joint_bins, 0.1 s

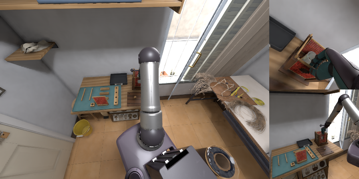R joints 25 51 -4 87 20 6 -17, 623 -271 206, 0 0 -100, 89 -46 0, 1, tips 15 37 124, 23 53 126, 6 54 125, -10 41 57, -21 41 52. Torso joints 834. Camera 10 118 913, 54 -28 -79, -46 -89 0

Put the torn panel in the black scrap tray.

128 127 128 129 128 129 128 0 128 128 128 128 128 128 128 128 128 128 128 128 128 128 128 128
